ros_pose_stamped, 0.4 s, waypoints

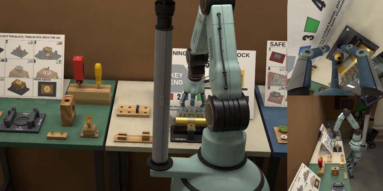R 404 85 77, 7 0 -100, -100 -1 -7, 37, tips 0 -24 147, 21 13 147, -27 15 148. Base. Camera -1268 193 1163, 85 5 -53, 7 -100 1
pose: {position: {x: 0.4043, y: 0.0850, z: 0.0773}, orientation: {x: -0.711, y: 0.702, z: -0.023, w: 0.025}}
gripper: {position: 0.0374}
thumb: {thumb_x: 0.0000, thumb_y: -0.0245, thumb_z: 0.1465}
index: {index_x: 0.0210, index_y: 0.0128, index_z: 0.1466}
middle: {middle_x: -0.0273, middle_y: 0.0147, middle_z: 0.1479}
base: {forward: 0.0000, left: 0.0000, turn_left: 0.000}

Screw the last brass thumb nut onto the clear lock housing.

pose: {position: {x: 0.4118, y: 0.0775, z: 0.0766}, orientation: {x: -0.711, y: 0.702, z: -0.025, w: 0.025}}
gripper: {position: 0.0274}
thumb: {thumb_x: 0.0000, thumb_y: -0.0242, thumb_z: 0.1468}
index: {index_x: 0.0208, index_y: 0.0130, index_z: 0.1462}
middle: {middle_x: -0.0128, middle_y: 0.0083, middle_z: 0.1434}
